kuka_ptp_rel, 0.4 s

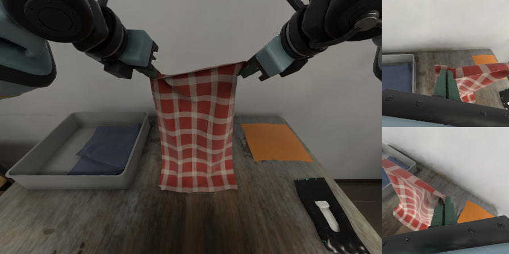R joints 139 44 -78 113 -105 75 -156, 572 -136 1145, 71 28 -65, 60 -72 35, 2. L joints 128 35 -65 111 66 -88 55, 571 98 1144, 72 -25 -65, -32 -95 0, 2. Torso joints 360. Base. Head 0 40. Camera 215 0 1270, 76 0 -64, 0 -100 0

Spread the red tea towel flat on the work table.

R: PTP_REL {A1 -3.31, A2 -2.87, A3 -2.99, A4 -5.29, A5 -4.88, A6 -2.15, A7 -2.54}
R: GRIP(0.0)
L: PTP_REL {A1 -3.16, A2 -2.15, A3 -2.81, A4 -5.51, A5 -5.12, A6 2.40, A7 -0.22}
L: GRIP(0.0)
